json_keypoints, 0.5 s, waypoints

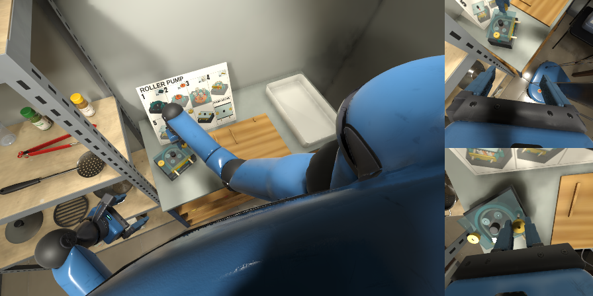R 558 -91 115, 0 0 -100, -1 -100 0, 26. L 335 155 255, 32 -48 -82, -92 -36 -15, 94. Camera 86 -31 912, 41 -22 -88, -48 -88 0
{"right": {"points": [557.4, -90.9, 235.0, 557.7, -67.5, 115.0, 557.4, -113.8, 114.9]}, "left": {"points": [296.8, 211.9, 353.7, 282.6, 134.4, 246.7, 387.7, 175.1, 264.1]}}

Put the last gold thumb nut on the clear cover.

{"right": {"points": [564.6, -92.4, 233.2, 564.8, -82.2, 113.2, 564.6, -102.2, 113.2]}, "left": {"points": [297.9, 212.9, 353.2, 282.8, 134.8, 246.8, 388.3, 174.6, 263.7]}}
